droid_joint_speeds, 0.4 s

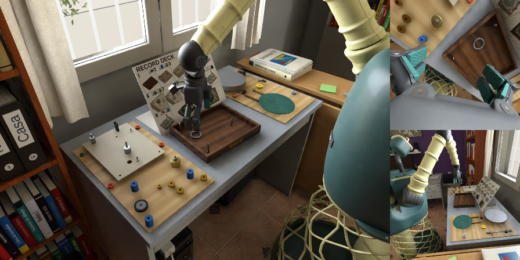R joints 146 3 37 108 -32 -55 50, 632 40 184, -4 -9 -99, 4 -100 9, 112. Torso joints 480. Base. Camera 383 780 734, 26 -75 -61, -95 -33 -1

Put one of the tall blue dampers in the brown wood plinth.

[-0.33, 0.02, 0.35, -0.05, -0.42, 0.03, 0.54, 0.00, 0.003, 0.000, 0.000, 0.000]
